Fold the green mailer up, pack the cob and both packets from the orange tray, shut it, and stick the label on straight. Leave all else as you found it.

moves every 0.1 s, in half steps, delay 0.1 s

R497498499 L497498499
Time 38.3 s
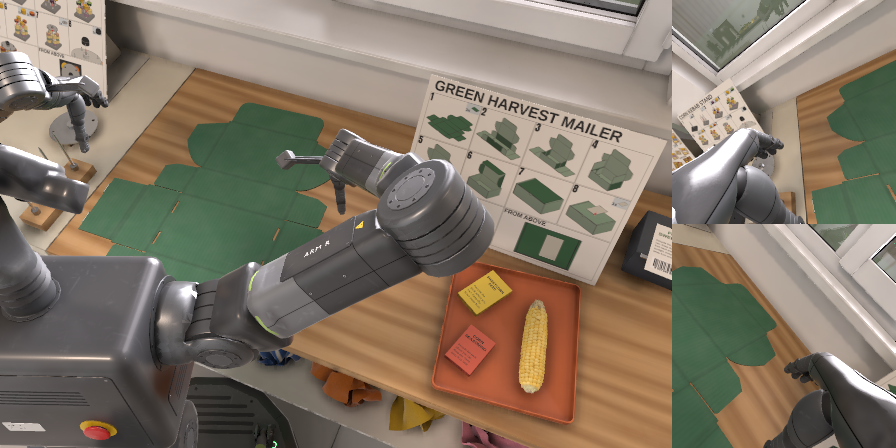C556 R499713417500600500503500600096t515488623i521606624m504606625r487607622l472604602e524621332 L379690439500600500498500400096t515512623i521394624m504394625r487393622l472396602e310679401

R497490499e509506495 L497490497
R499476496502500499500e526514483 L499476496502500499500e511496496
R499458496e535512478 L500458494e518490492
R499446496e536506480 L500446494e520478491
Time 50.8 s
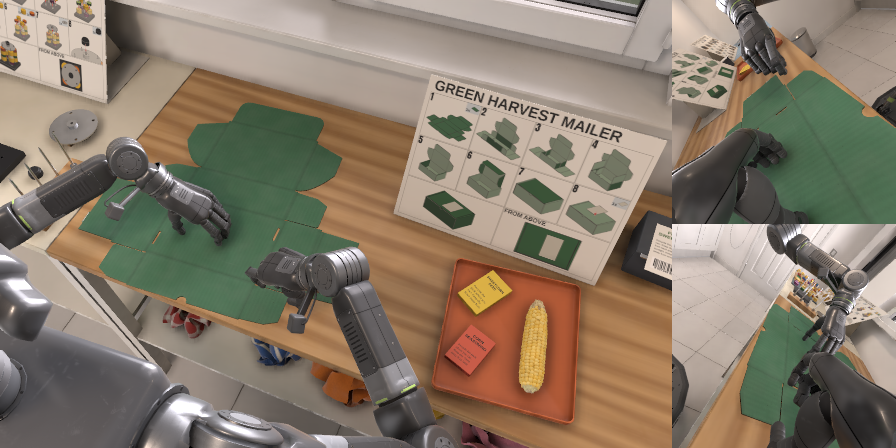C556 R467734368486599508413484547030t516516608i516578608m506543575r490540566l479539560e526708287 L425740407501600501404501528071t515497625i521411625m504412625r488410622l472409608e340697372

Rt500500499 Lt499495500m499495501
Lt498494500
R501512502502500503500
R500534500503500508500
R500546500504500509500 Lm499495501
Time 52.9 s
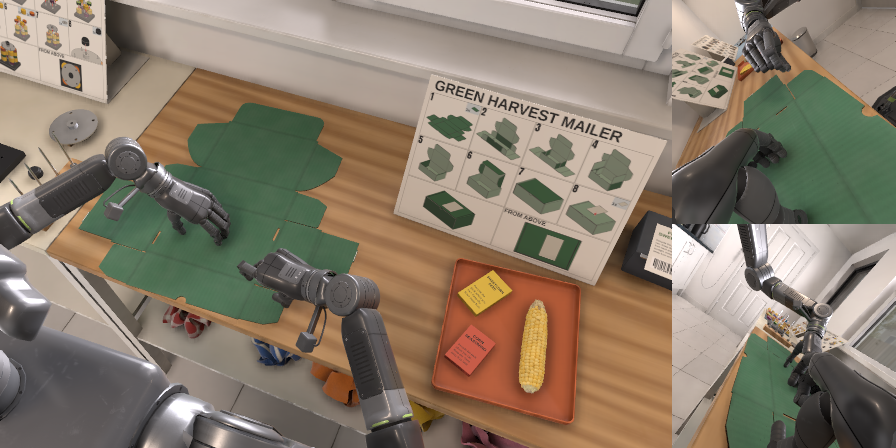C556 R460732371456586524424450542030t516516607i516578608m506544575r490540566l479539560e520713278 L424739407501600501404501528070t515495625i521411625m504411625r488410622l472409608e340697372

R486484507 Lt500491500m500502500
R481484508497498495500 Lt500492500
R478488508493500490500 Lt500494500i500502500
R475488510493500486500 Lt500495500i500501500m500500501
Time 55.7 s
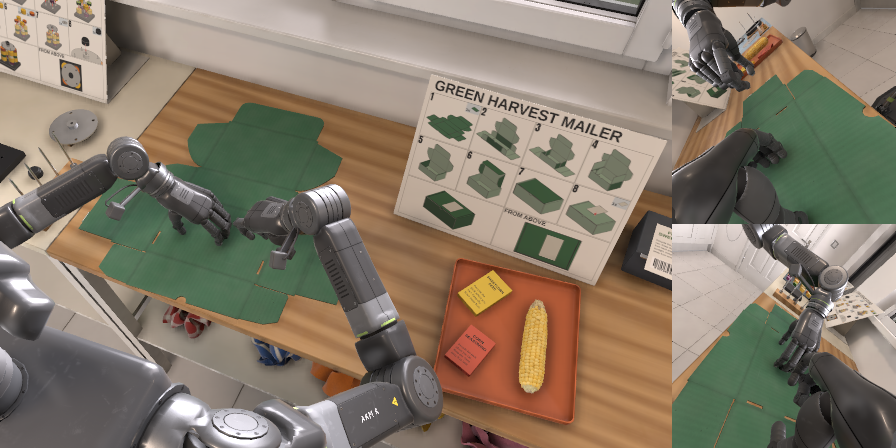C556 R464723390491599505413489548030t515516607i516578608m506544575r490540566l479539560e520704311 L425740407500600501404500528070t515497624i521412625m505412624r488410622l472409608e340697372

R558518581
R556524581502500503500
R551530581502500503500
R547534579502502503500
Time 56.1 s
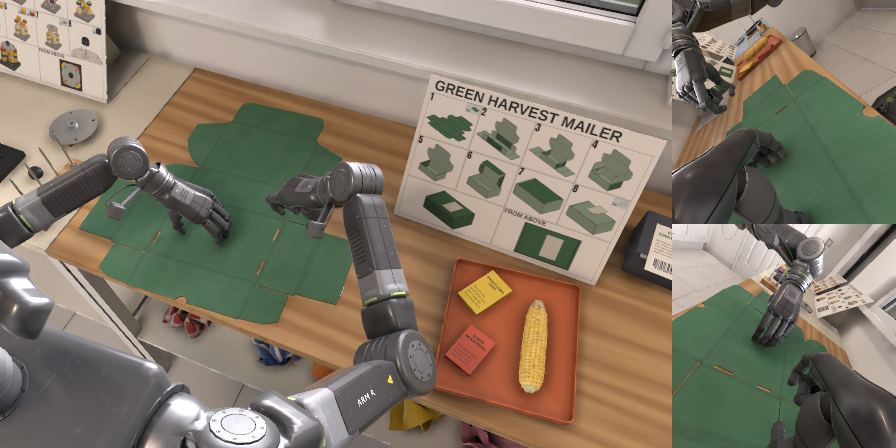C556 R476727404489599506413487548030t515516607i516578608m506544575r490540566l479539560e518699320 L425740407500600501404500528070t515497624i521412625m505412624r488410622l472409608e340697372

R542534575502502503500
R531528556504500502500
R515514529503500501500
hold
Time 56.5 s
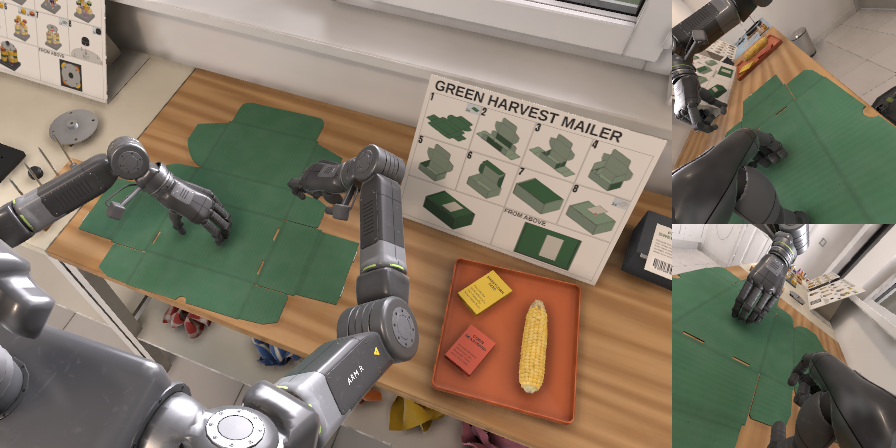C556 R485734420485599507413484547030t515516607i516578608m506544575r490540566l479539560e512693331 L425740407500600500404500528070t516497624i521412625m505412624r488410622l472409608e340697372

hold
hold
hold
R500500500
R499502498
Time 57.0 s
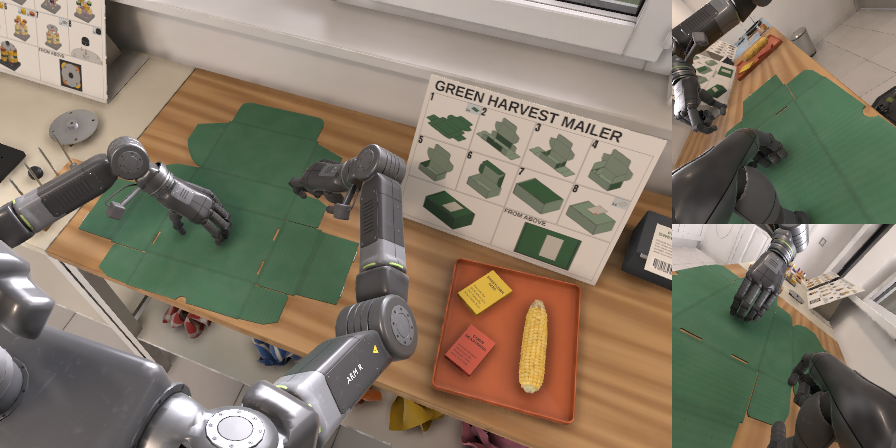C556 R485734420486599508414484548030t515516607i516578608m506544575r490540566l479539560e511693332 L425740407500600500404500528070t516497624i521412625m505412624r488410622l472409608e340697372

hold
hold
hold
R499526503503500505500
R499550503504500509500
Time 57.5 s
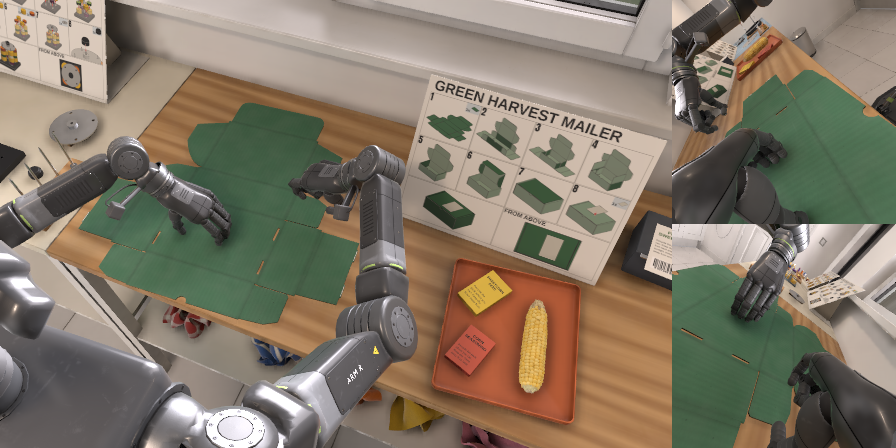C556 R485734420486599508414484548030t515516607i516578608m506544575r490540566l479539560e512693331 L425740407500600500404500528070t516497624i521412625m505412624r488410622l472409608e340697372

R496552501504500509500
R495530503505500507500
R492516503
R488506504
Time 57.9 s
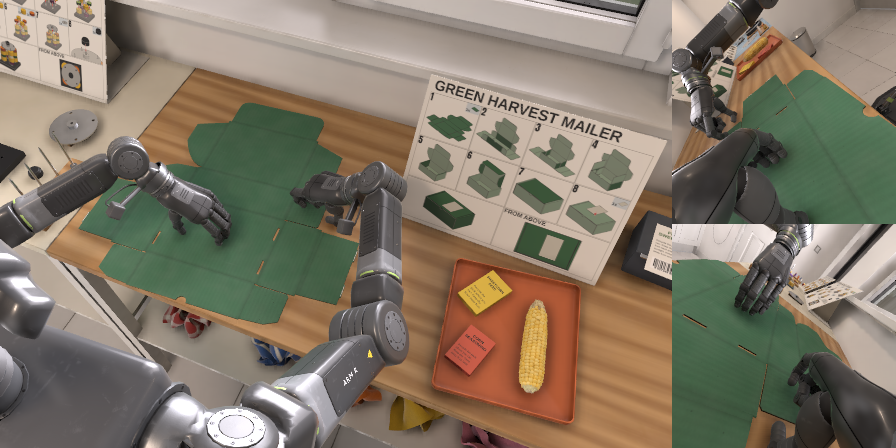C556 R484743420480597511415477547030t515516607i516578608m506544575r490540566l479539560e509696331 L425740407500600500404500528070t516497624i521412625m505412624r488410622l472409608e340697372

R483504504
R482504505t501499500
R488504504
hold
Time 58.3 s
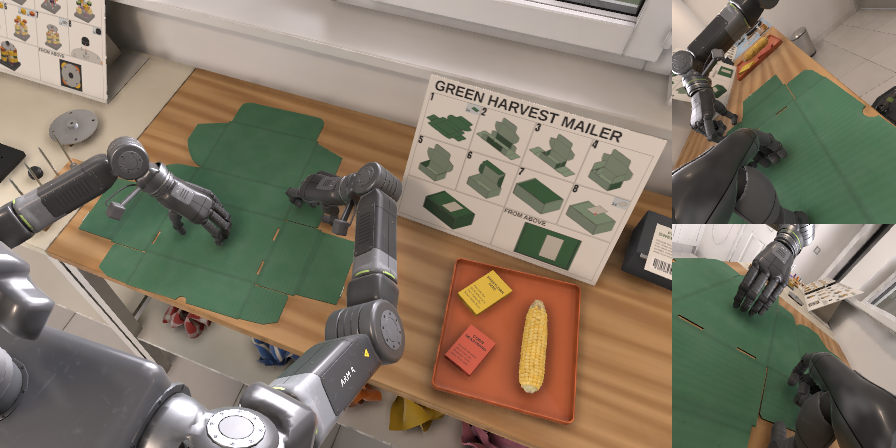C556 R482743421480597511415477547030t515516607i516578608m506544575r490540566l479539560e507696332 L425740407500600501404500528070t516497624i521412625m505412624r488410622l472409608e340697372

R494504502t501500500
hold
R494504502499500503500
R496496501505500514500t501501500
R496486501511500524500
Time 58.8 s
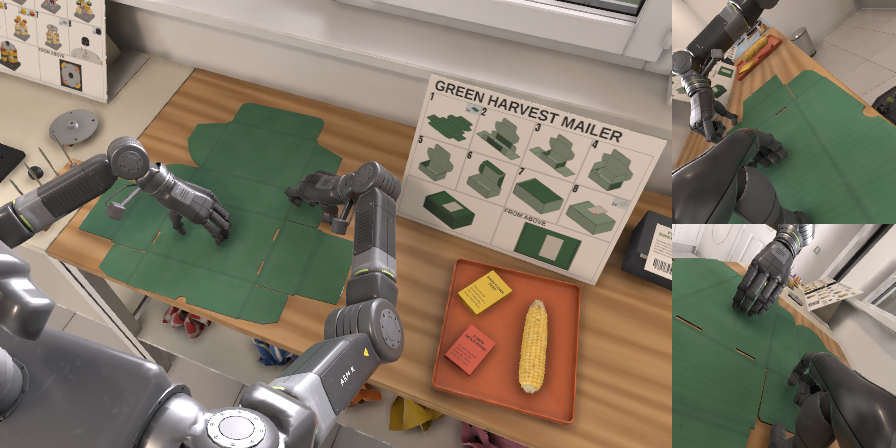C556 R481743421479597511415476547032t515514607i516578608m506544575r490540566l479539560e507696332 L425740407501600501404500528070t516497624i521412625m505412624r488410622l472409608e340697372

R497480499516500530500
R497478499516500530500t502503499
R494476499513500525500
R491476501508500519500
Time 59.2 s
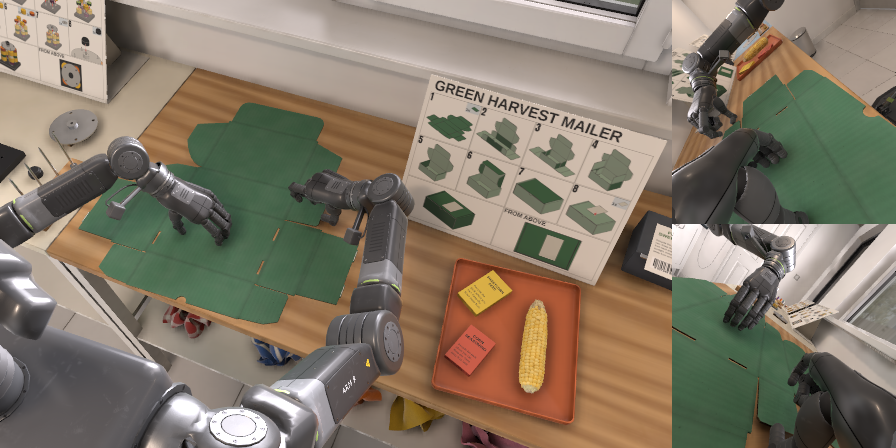C556 R481739421461590522421455543032t516514608i516578608m506544575r490540566l479539560e507699329 L425740407500600500404500528070t516497624i521412625m505412624r488410622l472409608e340697372

R487478502t501503499
R482480503t501503499
R479480505
R479484505t502503499
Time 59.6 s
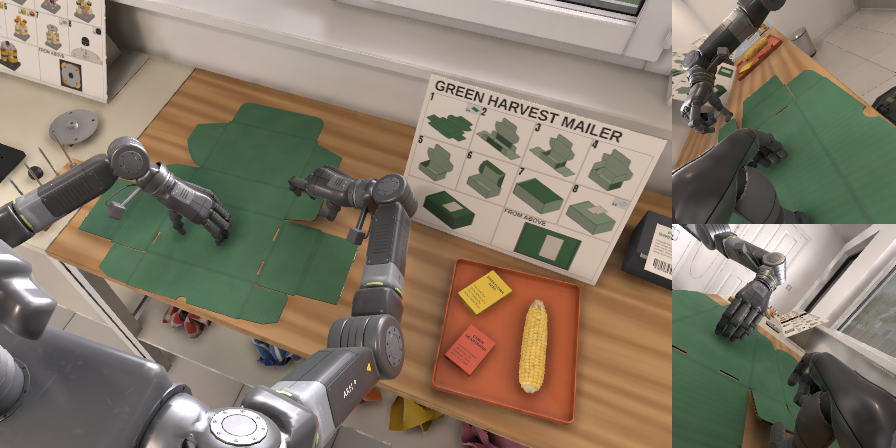C556 R481735421456587524424450542031t515515607i516578608m506544575r490540566l479539560e507700328 L425740407501600500404500528070t516497624i521412625m505412624r488410622l472409608e340697372

R476486504
R475488505
R471490508500500500500
R470490509499500498500t502500500
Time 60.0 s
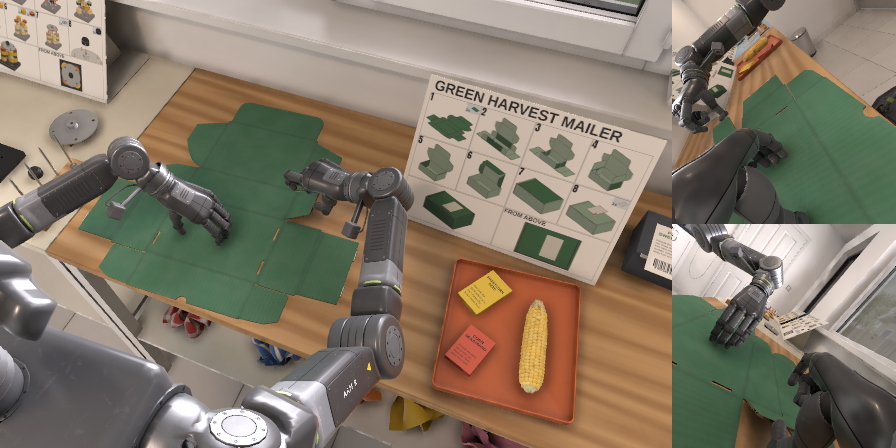C556 R478730422457587524424450542028t516518606i516578608m506544575r490540566l479539560e508700328 L425740407501600500404500528070t516498624i521412625m505413624r488410622l472409608e340697372

R467494508495500493500
R465496509493500490500t502498500
R459500511490500485500
R456504513488498482500t502497501
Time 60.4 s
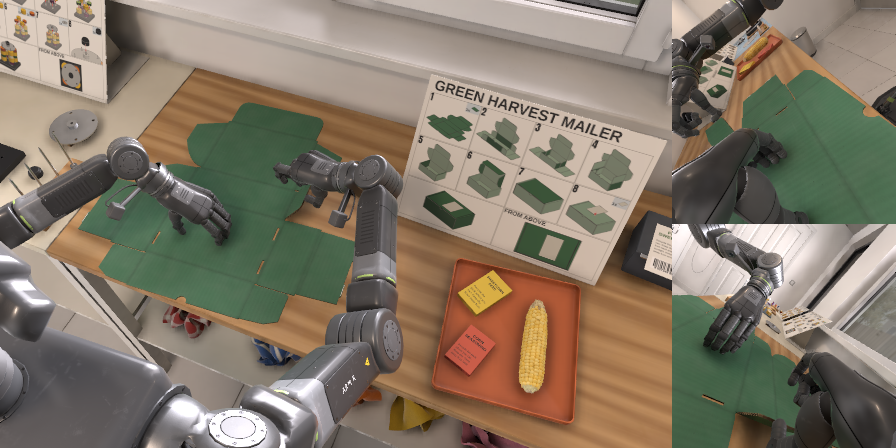C556 R474727424462590522421456544028t516518606i516578608m506544575r490540566l479539560e507698330 L425740407501600501404500528070t515498624i521412625m504412624r488410622l472409608e340697372

R451508514488498479500
R451514514489500481500t501496501
R453522513490500485500t501495501
R455528512492500491500t501495502
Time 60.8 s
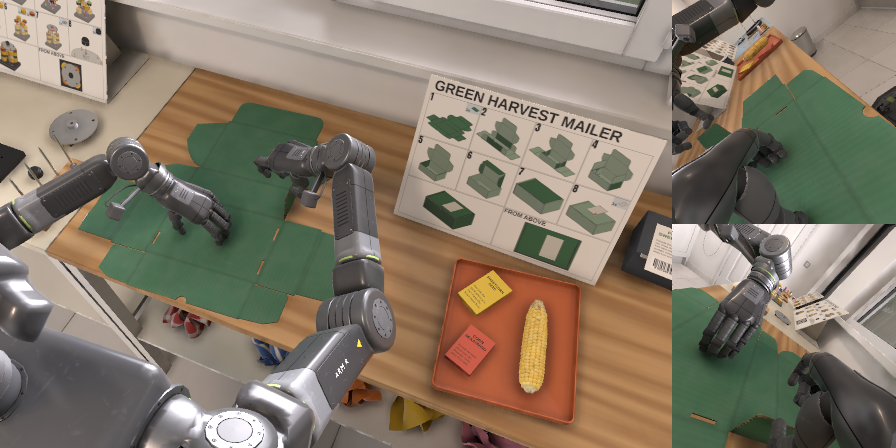C556 R466725427476596515416472546027t516519606i516578608m506544575r490540566l479539560e504694335 L425740407501600501404500528070t515497624i521412625m504412624r488410622l472409608e340697372

R457534512495500496500t501493502
R459540511t501491502
R460536513502500506500t500493501
R465532512505500507500t500497500
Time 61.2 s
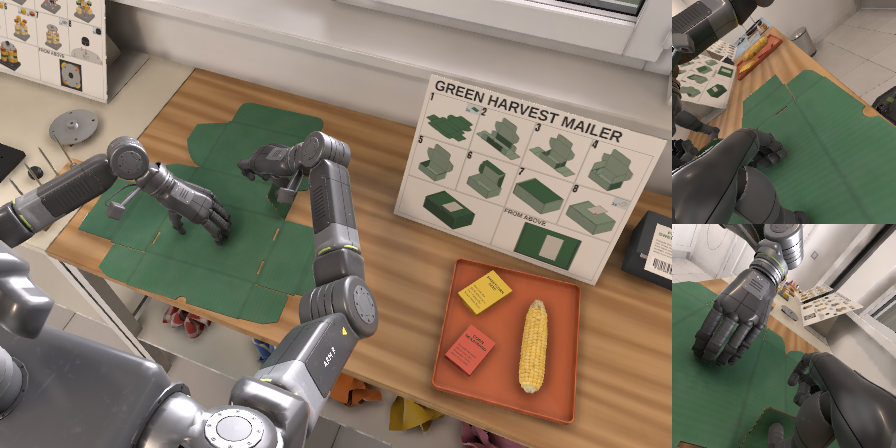C556 R458730429479597511415476547033t517513608i516578608m506544575r490540566l479539560e498693339 L425740407500600500404500528070t516497624i521412625m505412624r488410622l472409608e340697372

R473536507506500508500t499500499
R479536505506500508500
R488538504503502508500t499502499
R497526502t499502499
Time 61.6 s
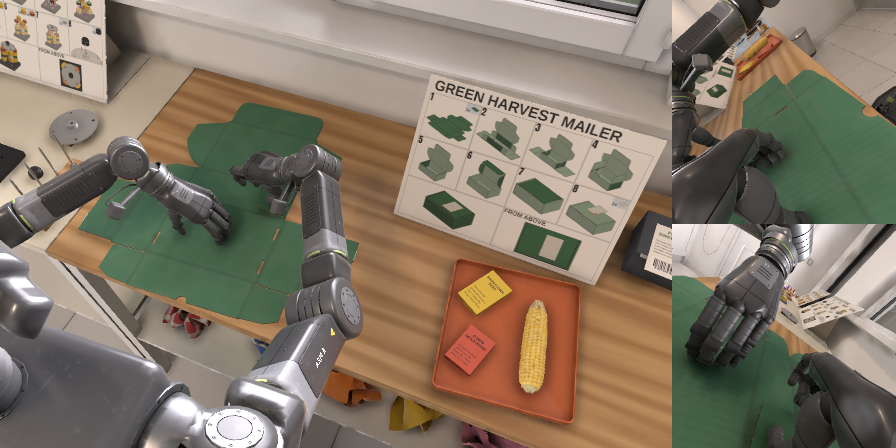C556 R451738431473595515416469546034t516512608i516578608m506544575r490540566l479539560e492695340 L425740407500600500404500528070t516497624i521412625m505412624r488410622l472409608e340697372

R515480497497500492500t500502499
R535434491491500480500t500502499e544474504
R550412485489500476500
R558422472488500479500
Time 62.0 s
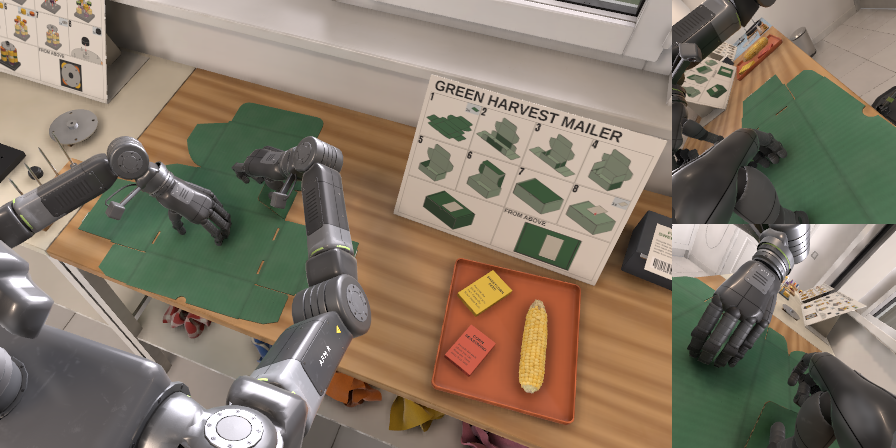C556 R454734430478597512415475547031t516515607i516578608m506544575r490540566l479539560e495693340 L425740407500600500404500528070t516497624i521412625m505412624r488410622l472409608e340697372

R558448450490500485500
R550470432493500490500
R529492412
R507500401
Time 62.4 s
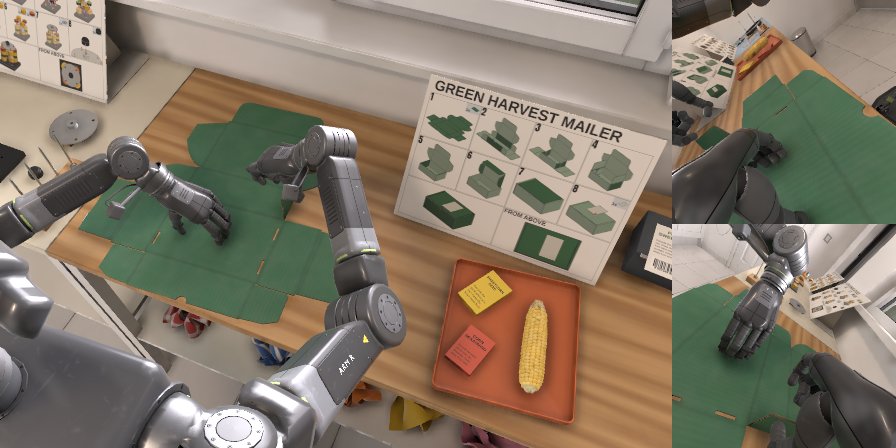C556 R467721418491599506413489548030t516516607i516578608m506544575r490540566l479539560e508692335 L425740407500600500404500528070t516497624i521412625m505412624r488410622l472409608e340697372

R496506396
R493506395
R496510396
R499518396
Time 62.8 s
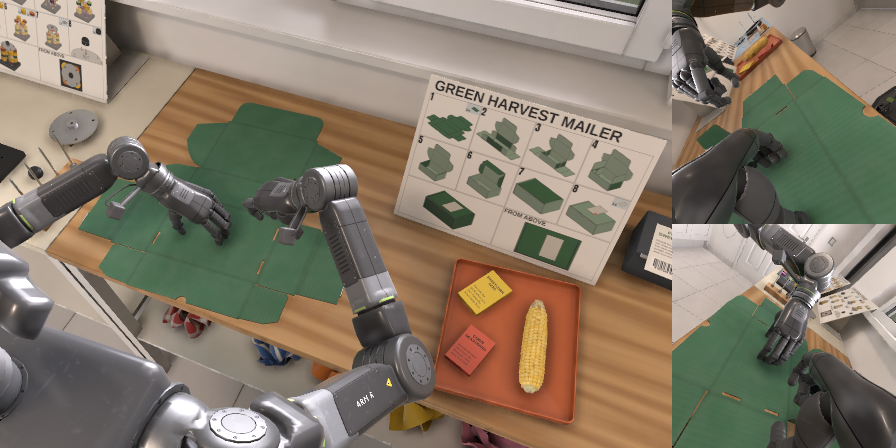C556 R466722396491599506413489548030t516516607i516578608m506544575r490540566l479539560e517700319 L425740407500600500404500528070t516497624i521412625m505412624r488410622l472409608e340697372

R503530403501498504500
R510542408502500506500
R513548420502500506500
R514548432502500506500
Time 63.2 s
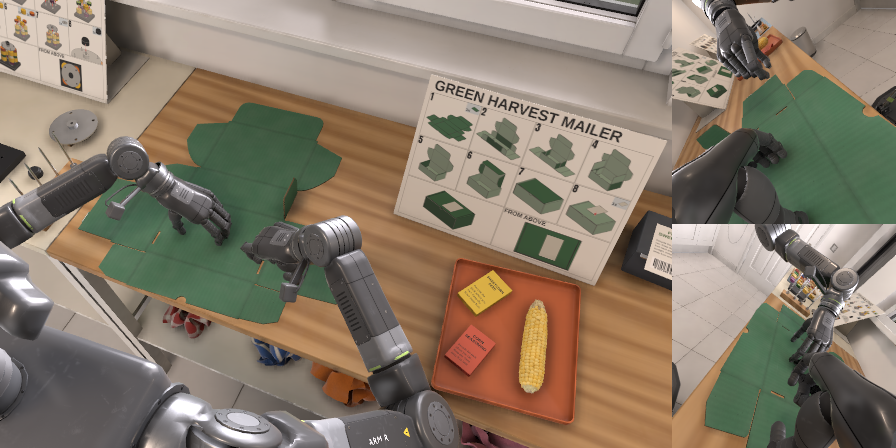C556 R466729375488599507413487548030t516516607i516578608m506544575r490540566l479539560e524706299 L425740407500600501404500528070t516497624i521412625m505412624r488410622l472409608e340697372

R510530462
R504512488
R499502503
R499502503
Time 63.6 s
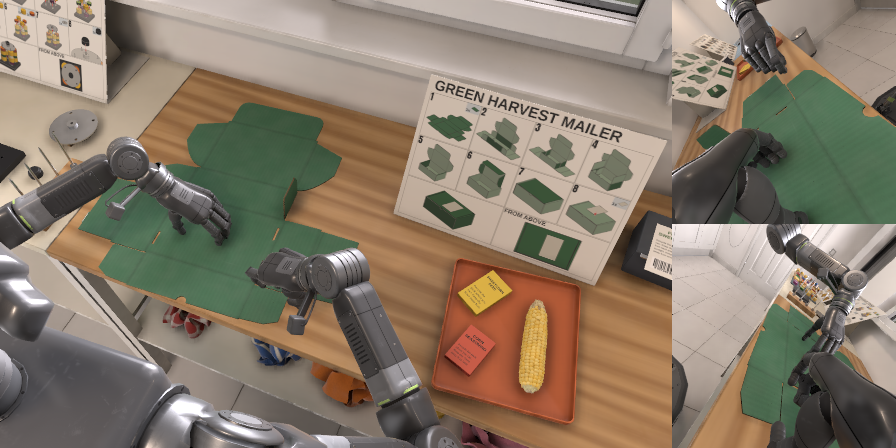C556 R468734368486599508414484548030t516516607i516578608m506544575r490540566l479539560e527707287 L425740407501600501404500528070t515497624i521412625m504412624r488410622l472409608e340697372

hold
hold
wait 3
R501528504502498506500
R499552506505498511500
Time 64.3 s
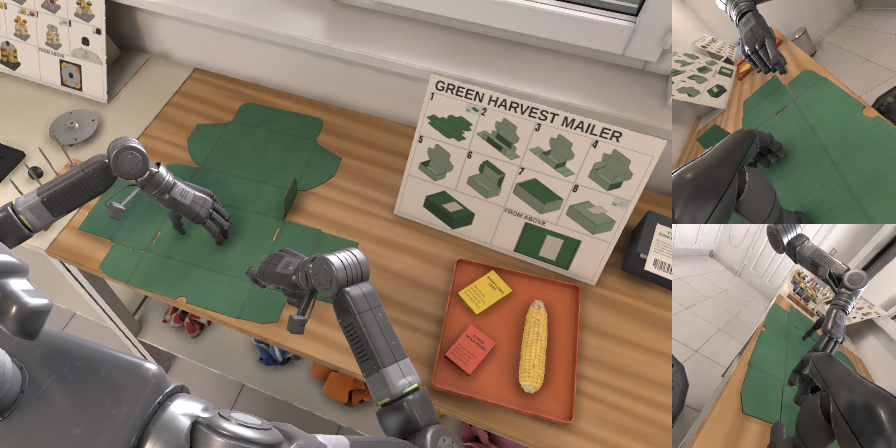C556 R468735368486599508414484548030t516516607i516578608m506544575r490540566l479539560e527707287 L425740407501600501404500528070t515497624i521412625m504412624r488410622l472409608e340697372

R497550502504500509500
R495532503503500505500
R492516503
R488504504
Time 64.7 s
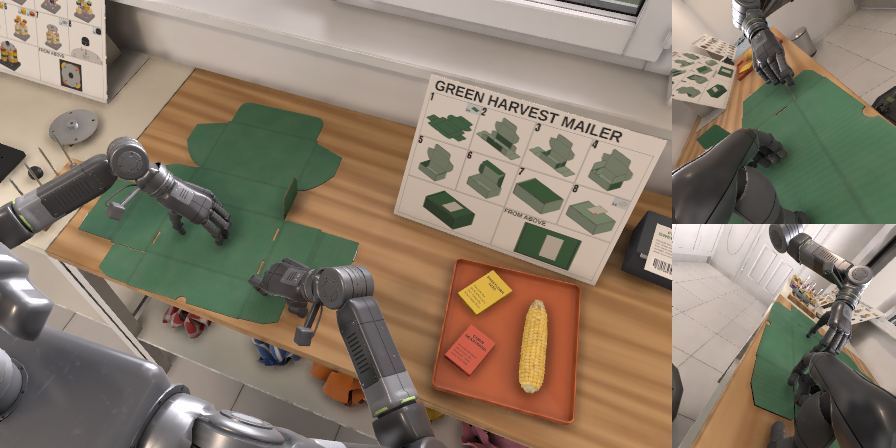C556 R467743369480597511414477547030t516516607i516578608m506544575r490540566l479539560e524710284 L425740407501600501404500528070t515497624i521412625m504412624r488410622l472409608e340697372

R482504505
R480504509
R487502506499500503500t501499500
R495500503502500506500
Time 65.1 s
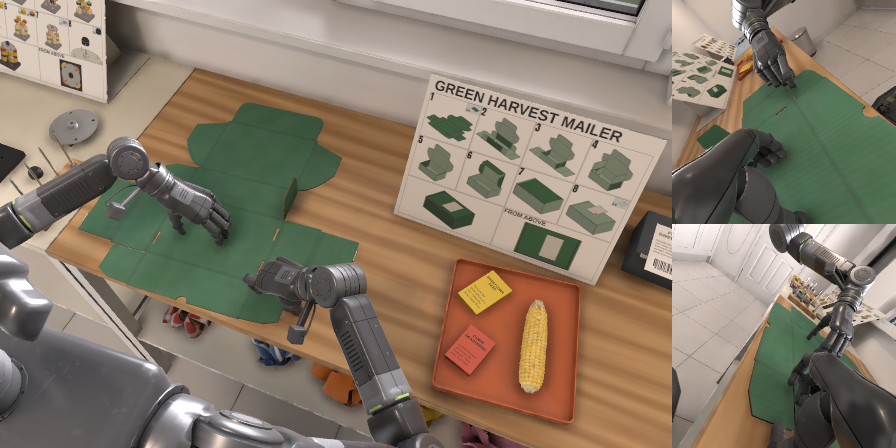C556 R464743370481598511414478547031t516515607i516578608m506544575r490540566l479539560e523711285 L425740407501600501404500528070t515497624i521412625m504412624r488410622l472409608e340697372

R496496501506500515500
R497488499510500522500
R497482499512500528500
R497478499513500530500t501502500
